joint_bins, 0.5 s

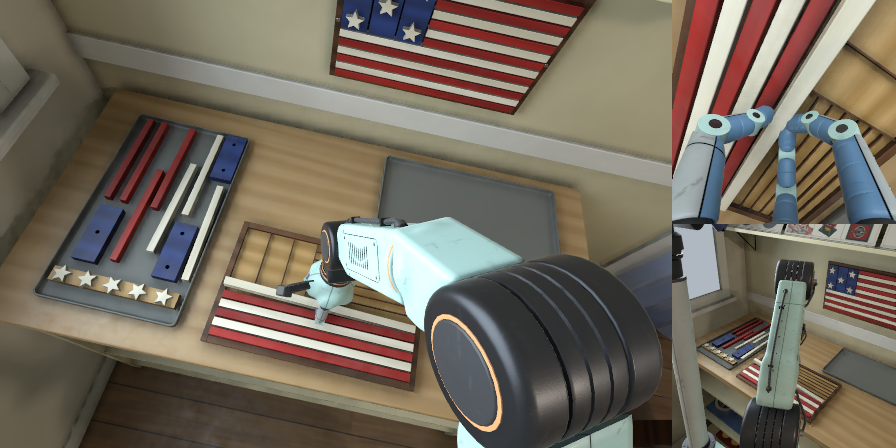R joints -26 40 105 8 33 24, 421 234 881, -8 8 -99, 99 -8 -8, 9, tips 0 -19 146, 6 7 142, -6 7 142. Torso joints 320. Base. Camera 194 257 1647, 47 -3 -88, 13 -99 10

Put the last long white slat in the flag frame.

129 128 128 128 128 127 0 128 116 134 135 136 134 122 137 134 128 128 128 128
